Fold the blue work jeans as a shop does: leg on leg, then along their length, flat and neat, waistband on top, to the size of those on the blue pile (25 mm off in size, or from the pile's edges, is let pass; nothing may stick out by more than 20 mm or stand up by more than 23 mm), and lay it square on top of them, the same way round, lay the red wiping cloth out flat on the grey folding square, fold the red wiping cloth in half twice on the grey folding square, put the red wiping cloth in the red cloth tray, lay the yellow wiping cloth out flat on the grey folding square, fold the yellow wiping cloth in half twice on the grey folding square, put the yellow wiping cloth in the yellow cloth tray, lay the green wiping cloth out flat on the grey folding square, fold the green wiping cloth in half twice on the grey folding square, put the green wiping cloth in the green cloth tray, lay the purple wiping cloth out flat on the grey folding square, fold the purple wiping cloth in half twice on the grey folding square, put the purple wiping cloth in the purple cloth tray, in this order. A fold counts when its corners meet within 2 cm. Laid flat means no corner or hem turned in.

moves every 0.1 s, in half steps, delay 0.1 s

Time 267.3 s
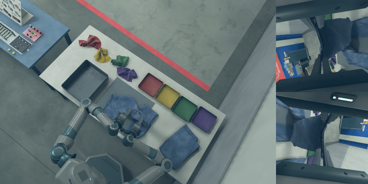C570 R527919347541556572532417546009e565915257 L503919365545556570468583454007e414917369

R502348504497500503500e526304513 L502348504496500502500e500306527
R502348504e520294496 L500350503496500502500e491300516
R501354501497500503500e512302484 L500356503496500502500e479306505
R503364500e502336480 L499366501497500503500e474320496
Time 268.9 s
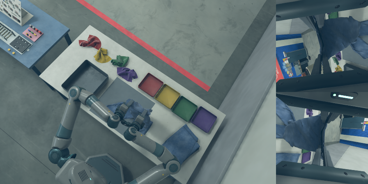C570 R529871350540560570535420549009e568857257 L504871367543560567466580451007e409849371

hold
hold
hold
hold
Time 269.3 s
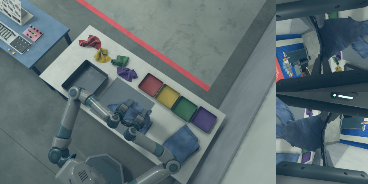C570 R529871350540560570535420549009e568857257 L504871367543560568466580451007e409849371

hold
hold
hold
hold
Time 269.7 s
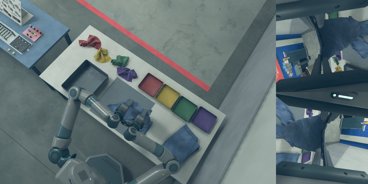C570 R529871350540560570535420549009e568857257 L504871367543560568466580451007e409849371

hold
hold
hold
hold
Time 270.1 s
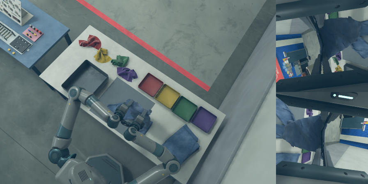C570 R529871350540560570535420549009e568857257 L504871367543560568466580451007e409849371

hold
hold
hold
hold
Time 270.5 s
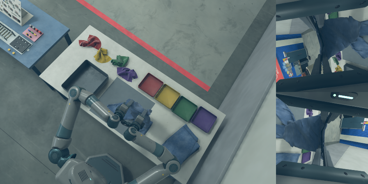C570 R529871350540560570535420549009e568857257 L504871367543560568466580451007e409849371

hold
hold
hold
hold
hold
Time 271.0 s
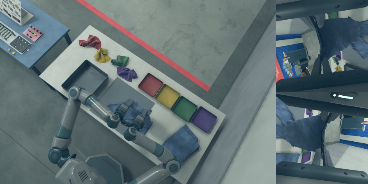C570 R529871350540560570535420549009e568857257 L504871367543560568466580451007e409849371

hold
hold
hold
hold
hold
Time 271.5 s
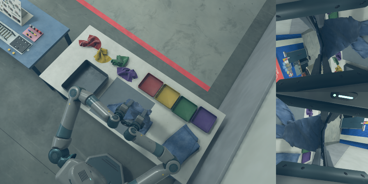C570 R529871350540560570535420549009e568857257 L504871367543560568466580451007e409849371

hold
hold
hold
hold
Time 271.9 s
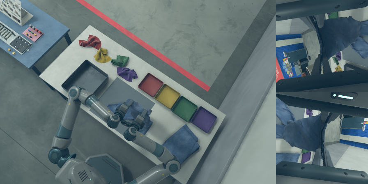C570 R529871350540560570535420549009e568857257 L504871367543560568466580451007e409849371

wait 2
R497488497 L497488497e496486496
R497476497500500500500 L497476497e491468492
R496454496 L499454499500500500500e487448485
R497434494e490456496 L496432499
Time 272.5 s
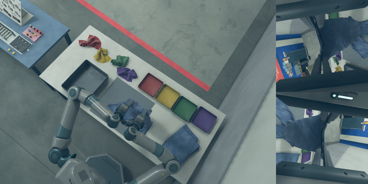C570 R529870350540560570535420549009e568857257 L504870367543560567466580451007e408847370

R497412494499500501500e484428485 L497412497499500501500e482422470
R498396496e479414481 L496394496e483416463
R496382496 L497380494499500501500
R493370496499500501500 L497370494
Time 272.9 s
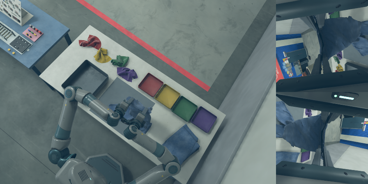C570 R530857350540561569535421550009e566847256 L504857367543561567465580451007e406835367

R493364496 L496364496499500501500
R493362499e454410491 L497364497499500501500
R494364497500500500500e452404481 L498366496
R496366496500500500500 L497370494
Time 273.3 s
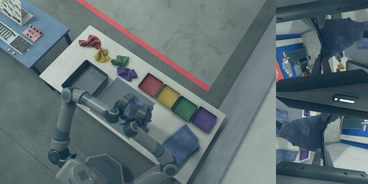C570 R529837350539562568536422551009e560835255 L504837367542562566464578449007e405825360

R495372493500500500500 L497374492500500500500
R497376492500500500500 L495378493500500500500e510442450
R498374493499500501500 L495376493499500501500e503428435
R498370493 L494370492
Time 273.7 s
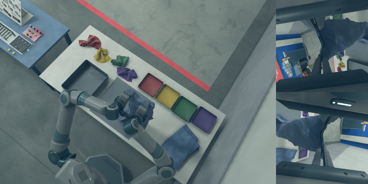C570 R529817349539563567536422552009e552821252 L504818367541563566463577448007e407815353

R497366492 L492364490499500499500
R494366489500500500500 L492362488499500499500e529438421
R494368489 L492364488
R492376490500500500500 L492370490500500500500
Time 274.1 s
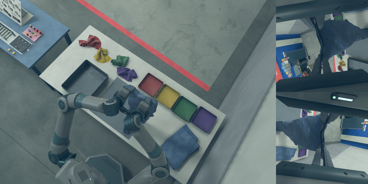C570 R529797349538565566537424553009e542811253 L504798366541565564463576447007e409804341

R494386492 L492382490
R494400492 L491396492
R495422493501502499500 L491420492
R495442493501502499500 L491442495501500499500
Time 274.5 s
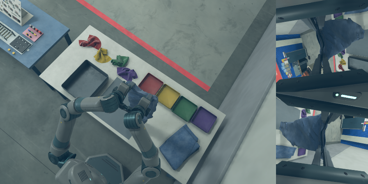C570 R528780348537565566538425554009e529801254 L503780365541566564462575446007e415796328

L494466495
R497482497
R497490497
hold
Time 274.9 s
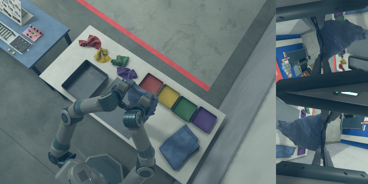C570 R528775348538565566538424553009e521798254 L503775365541565564462576446007e419794321

L497496497
hold
hold
hold
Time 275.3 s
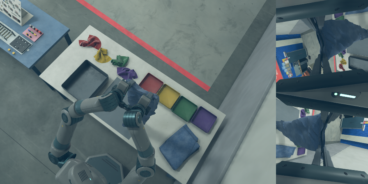C570 R528775348538565566538424553009e521798254 L503775365541565564462576447007e419794321

hold
hold
hold
hold
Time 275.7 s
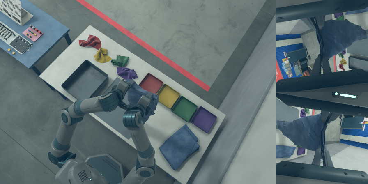C570 R528775348538565566538424553009e521798254 L503775365541565564463576447007e419794321

hold
hold
hold
hold
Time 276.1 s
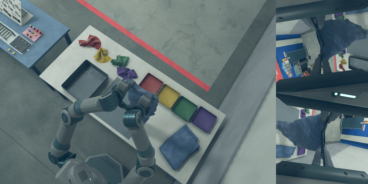C570 R528775348538565566538424553009e521798254 L503775365541565564463576447007e419794321

hold
hold
hold
hold
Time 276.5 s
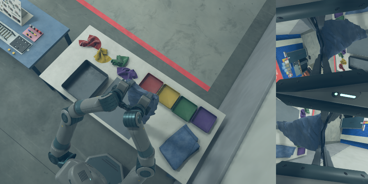C570 R528775348538565566538424553009e521798254 L503775365541565564463576447007e419794321

hold
hold
hold
hold
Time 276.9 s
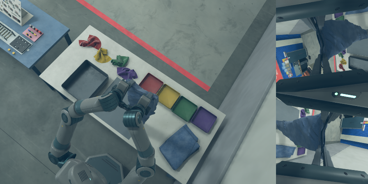C570 R528775348538565566538424553009e521798254 L503775365541565564463576447007e419794321

hold
hold
hold
hold
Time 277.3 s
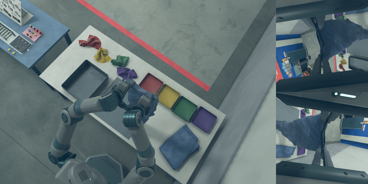C570 R528775348538565566538424553009e521798254 L503775365541565564463576447007e419794321

hold
hold
hold
hold
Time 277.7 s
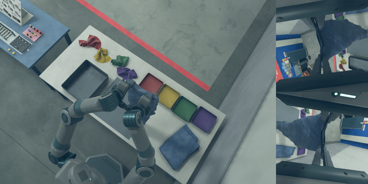C570 R528775348538565566538424553009e521798254 L503775365541565564463576447007e419794321

hold
hold
hold
hold
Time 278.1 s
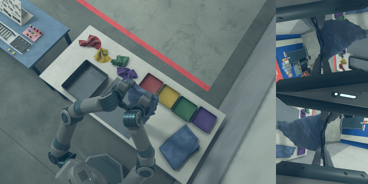C570 R528775348538565566538424553009e521798254 L503775365541565564463576447007e419794321

hold
hold
hold
hold
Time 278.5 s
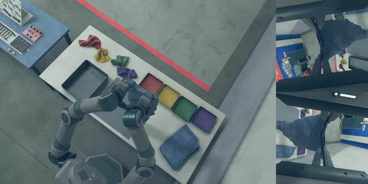C570 R528775348538565566538424553009e521798254 L503775365541565564463576447007e419794321

hold
hold
hold
hold
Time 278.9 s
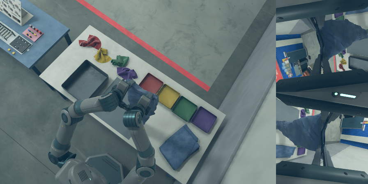C570 R528775348538565566538424553009e521798254 L503775365541565564463576447007e419794321

hold
hold
hold
hold
